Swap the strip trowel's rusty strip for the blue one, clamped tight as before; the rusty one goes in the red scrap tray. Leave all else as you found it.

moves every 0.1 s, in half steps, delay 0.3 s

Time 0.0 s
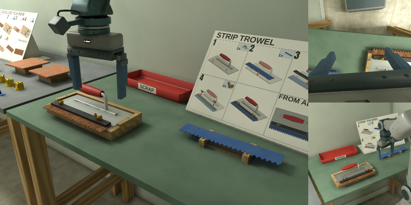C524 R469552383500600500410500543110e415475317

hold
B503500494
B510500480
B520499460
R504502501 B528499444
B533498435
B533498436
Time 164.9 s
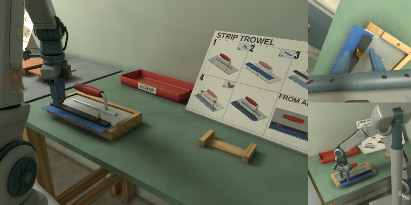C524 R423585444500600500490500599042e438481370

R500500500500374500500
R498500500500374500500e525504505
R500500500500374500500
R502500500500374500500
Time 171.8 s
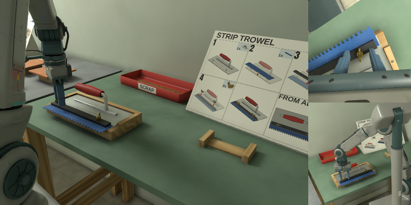C524 R423586444500600500432500573042e440481371

R500500500500372500500
R500500500500374500500
R500500500500374500500e531506506
R500500500500374500500e535508507
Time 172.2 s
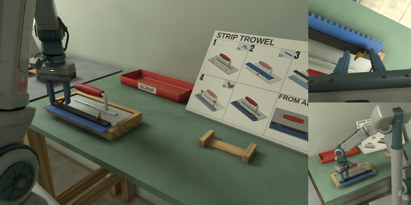C524 R423586444500600500400500492042e444482372

R500500500500374500500
R500500498500374500500
R500500498500390500465
R502500500500474500500
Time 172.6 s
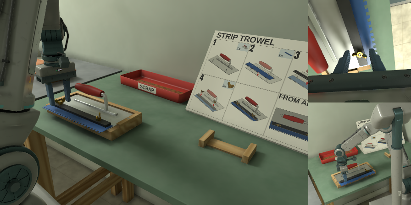C524 R423586444500600500444500417042e451483373

R500500500500564500500
R500500500500616500500
R500502500500628500500
R498502502500628500500
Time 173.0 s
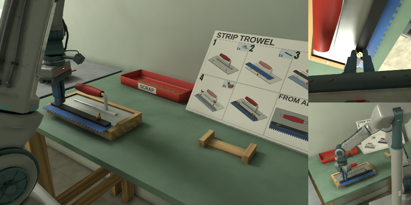C524 R423586444500600500465500406012e452484373

R498500502500626500500
R498500502500626500500
R500500500500626500500
R500500500500626500500
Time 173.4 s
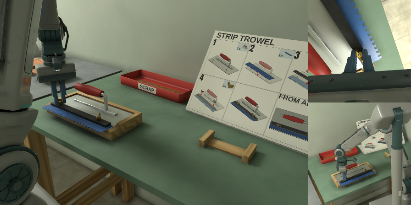C524 R423586444500600500405500469012e445482372

R500500500500628500500
R500500500500628500500
R502500500500626500500
R502500500498626500500
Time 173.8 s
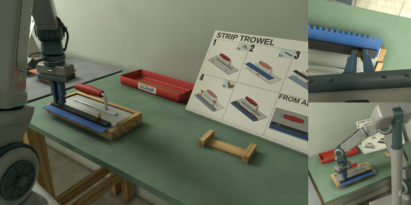C524 R423586444499600500416499555012e440481371

R502500500498618500530
R500500500500578500500
R500500500
hold
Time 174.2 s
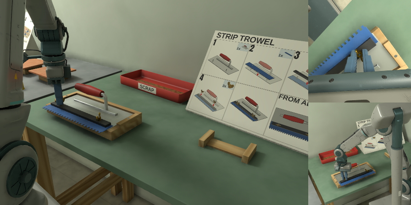C524 R423586444499600500489500599024e437481371

hold
hold
R500500500500450500500e514502503
R502500500500400500500
R504500499500376500500
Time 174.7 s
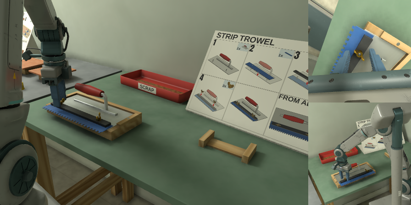C524 R423586444499600500503500600042e436480370

R502500498500374500500
R500500498500374500500
R500498500500374500500
R500498500500374500500
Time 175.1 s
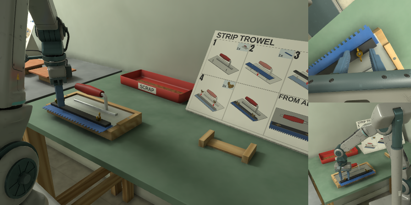C524 R423586444499600500440500580042e440481371

R500500502500374500500
R500502500500374500500
R500500500500374500500e531506506
R500500500500374500500e535508507
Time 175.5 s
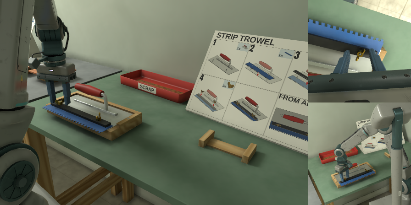C524 R423586444500600500400500503042e444482371

R500500500500374500500
R500500500500374500500
R500500500500390500465
R500500500500472500500
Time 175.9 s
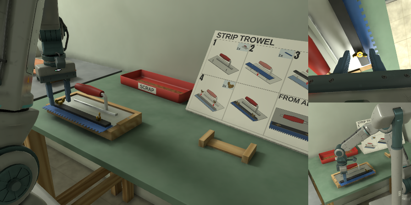C524 R424586444500600499435500424042e450483373

R498502500500564500500
R500500500500616500500
R500500500500626500500
R500500500500628500500
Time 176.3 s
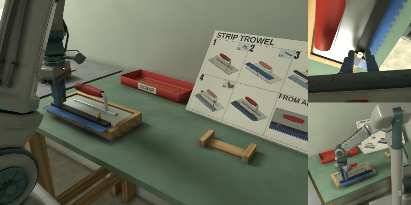C524 R423586444500600500475500403012e452484373

R502498500500628500500
R502498500500626500500
R500500500500626500500
R500500500500626500500
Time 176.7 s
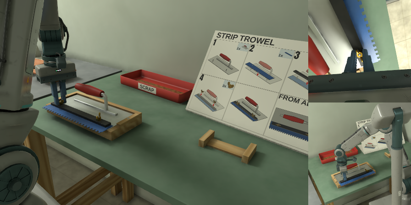C524 R423586444500600500409500459012e445482372

R500500500500626500500
R502500500500626500500
R502500500500628500500
R502500500500628500500
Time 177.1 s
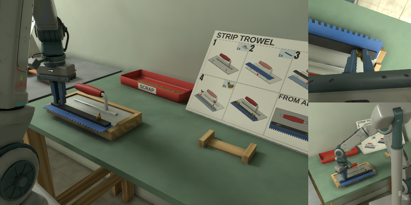C524 R423586444499600500411500545012e440481371

R502500500498618500530
R502500500498576500500
R500500500500530500500
hold
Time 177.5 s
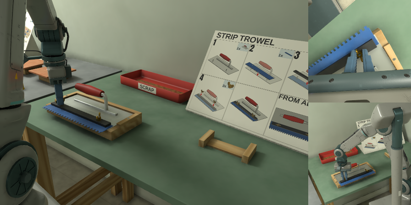C524 R423586444499600500479500598012e437481371

R500500498500492500500
R500500500500450500500e514502501
R500500500500404500500
R500500500500380500500
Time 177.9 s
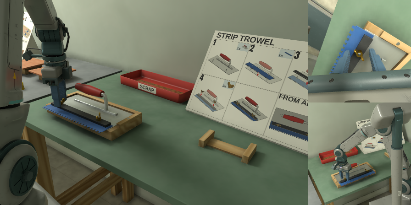C524 R423586444499600500502500600042e436481371

R498498498500374500500
R500498498500374500500
R502500498500374500500
R502502500500374500500
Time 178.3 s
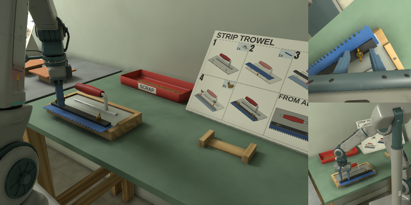C524 R423586444500600500441500580042e440481371

R502502500500372500500
R502500500500372500500
R500500500500374502500e533506507
R500500502500374502500
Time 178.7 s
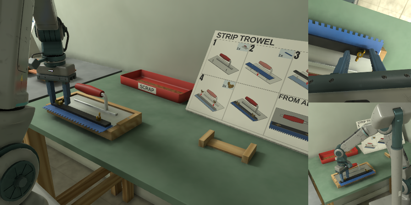C524 R423586444500600500400500503042e444482372

R500500500500374500500
R498500500500374500500
R498500498500390500465
R502500500500474500500
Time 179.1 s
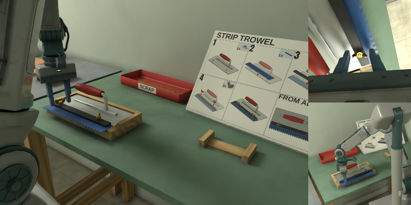C524 R424586444500600499435499424042e450483373

R500500498500566500500
R500498500500616500500
R500498500500626500500
R500498500500628498500
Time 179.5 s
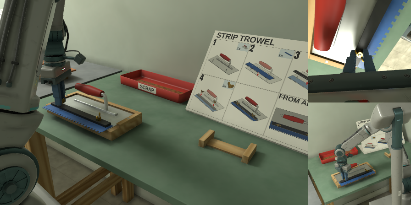C524 R423586444500600499475499403012e452483373

R500498500500628498500
R500498500500626500500
R502498500500626500500
R502498500500626500500
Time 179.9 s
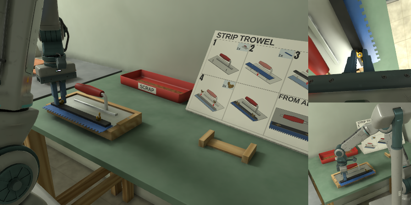C524 R423586444500600500409500459012e445482372

R502498500500628500500
R502498500500628500500
R502498498500626500500
R502498498500626500500
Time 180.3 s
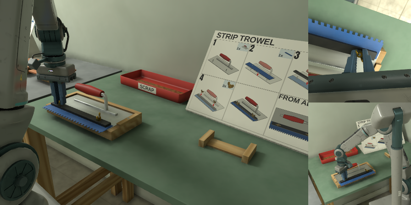C524 R423586444499600500411500545012e440481371

R502498498498618500530e492500498
R502498498498578500500
hold
hold
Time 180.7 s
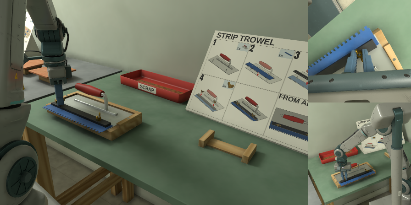C524 R423586444499600500479500598012e437481371

hold
hold
R500500500500450500500
R500500500500400500500
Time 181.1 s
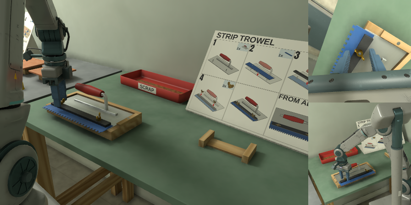C524 R424586444500600500503500600042e437481371

R502500500502376500500
R500500500502374500500
R500500498500374500500
R500500498498374500500
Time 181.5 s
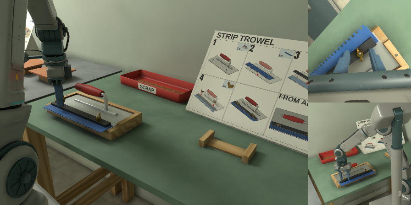C524 R423586444500600500450500586042e439481371

R500500500500374500500
R500500502500374500500e527504506
R500500500500374500500
R500500500500374500500
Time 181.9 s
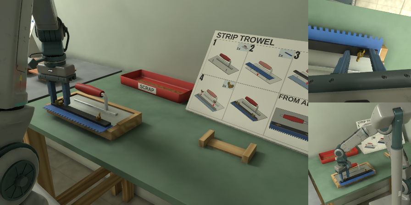C524 R423586444500600500401500515042e442481371

R498500500500374500500
R498500500500374500500
R500500500500374500500
R500500498500390500465
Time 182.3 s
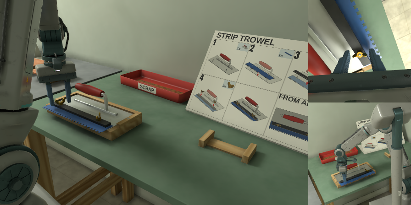C524 R423586444500600500427500432042e448482372

R502500500500472500500
R502500500500564500500
R500500500500616500500
R500500500500628500500
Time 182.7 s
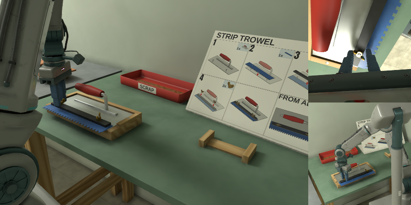C524 R423586444500600500483500402012e453484373

R500500500500628500500
R500500500500628500500
R502500500500626500500e482498498
R502500500500626500500
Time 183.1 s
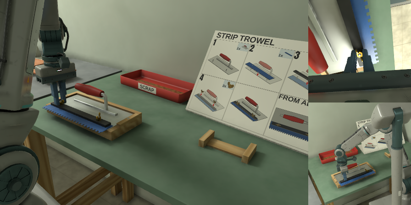C524 R423586444500600500414500449012e446482372

R502500500500626500500
R502500500500628500500
R502500500500626500500
R502500498498626500500
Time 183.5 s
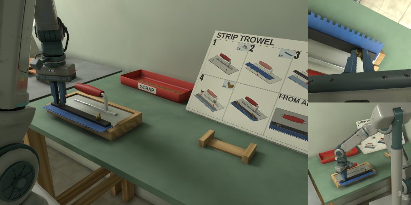C524 R423586444499600500406499535012e442481371

R502500500498626500500
R502500500500618500530
R502500500500578498500
hold
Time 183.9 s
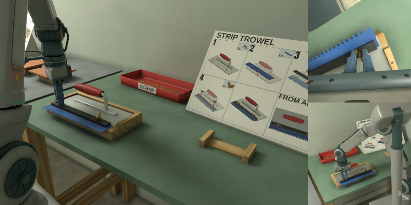C524 R423586444499600500469500595012e438481371

hold
R500500498500492500500
R500500498500450500500
R500500500500404500500
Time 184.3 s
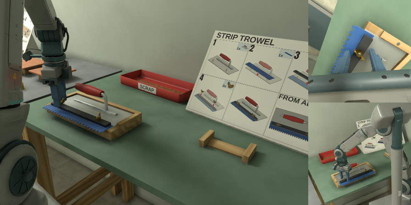C524 R423586444500600500503500600042e436481371

R500500500500378500500
R500500500500374500500
R500500498500374500500
R500500500498374500500e525504505
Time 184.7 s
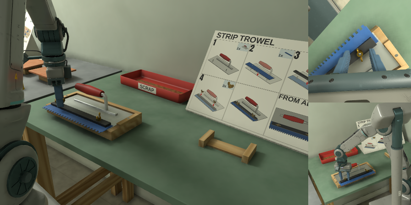C524 R423586444500600500449500586042e438481371

R500498500498374500500
R500498502500374500500
R500500500500374502500
R500500500500374500500
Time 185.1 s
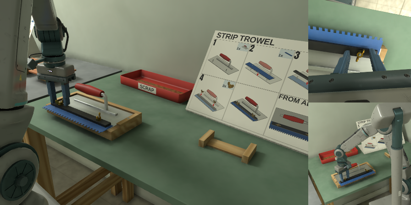C524 R423586444500600500401500514042e443481372

R502500500500374500500
R500500500500374500500
R500500500500374500500e539512508
R500500500500390500465e537512508
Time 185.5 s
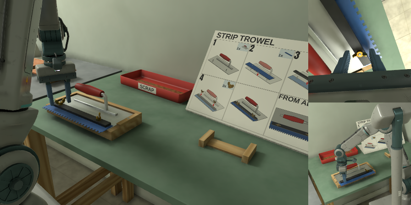C524 R423586444500600500427500432042e448482372

R502500500500472500500
R500500500500564500500
R500500500500616500500
R500500500500628500500
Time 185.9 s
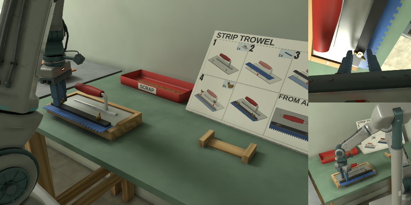C524 R424586444500600499482500402012e453484374

R500500500500628500500
R500500500500626500500
R502500500500626500500
R502500500500626500500
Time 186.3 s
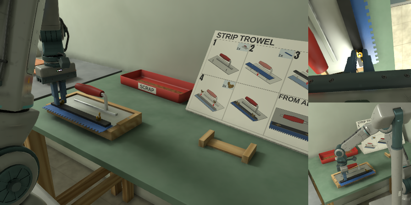C524 R423586444500600500414499449012e446482372

R502500500500628500500
R502500500500628498500
R502500500500626500500
R502500498500626500500
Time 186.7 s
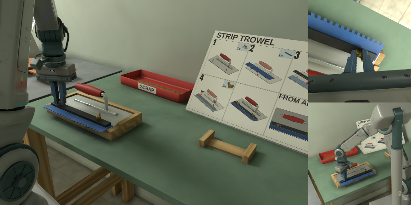C524 R423586444499600500406499535012e441481371

R502500498498626500500
R502500498498618500530
R502500498498578500500
hold
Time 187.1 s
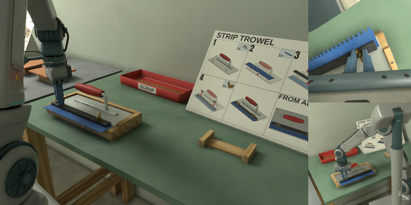C524 R423586444499600500469499595012e437481371

hold
hold
hold
hold
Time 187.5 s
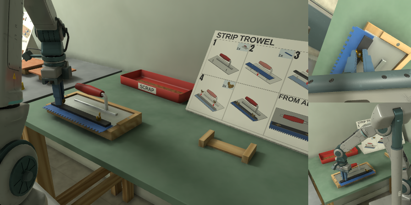C524 R423586444499600500503500600012e436481371

R500500500500500498500
hold
hold
hold
